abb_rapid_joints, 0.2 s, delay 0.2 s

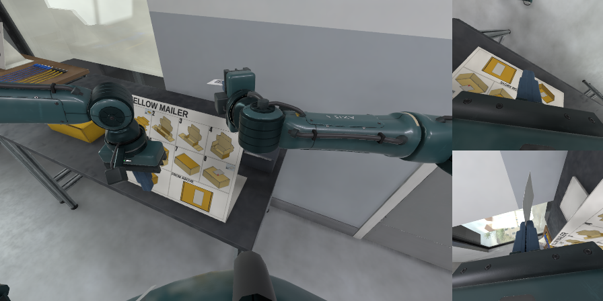R joints 85 20 -89 112 4 -73 -4, 551 49 366, 94 32 -14, -13 -5 -99, 0. L joints 110 55 -116 122 95 -76 63, 381 220 196, 1 0 -100, 1 100 0, 0. Torso joints 442. Base. Head 6 43. Camera 111 8 575, 73 7 -68, 10 -100 0
T_ROB_R: MoveAbsJ [85.3,20.3,-89.4,112.3,4.3,-73.4,-3.7], vmax, fine, tool0;
T_ROB_R: g_MoveTo 0.1;
T_ROB_L: MoveAbsJ [110.3,55.0,-116.5,122.0,94.7,-75.6,63.5], vmax, fine, tool0;
T_ROB_L: g_MoveTo 0.0;
Set_torso [441.9];
Set_base [0.0,0.0,0.0];
Set_head [5.7,43.0];

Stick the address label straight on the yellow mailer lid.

T_ROB_R: MoveAbsJ [85.3,20.4,-89.3,112.3,4.3,-73.4,-3.6], vmax, fine, tool0;
T_ROB_R: g_MoveTo 0.0;
T_ROB_L: MoveAbsJ [110.3,54.9,-116.5,121.9,94.7,-75.6,63.5], vmax, fine, tool0;
T_ROB_L: g_MoveTo 0.4;
Set_base [9.0,52.7,-1.0];
Set_head [5.6,43.0];
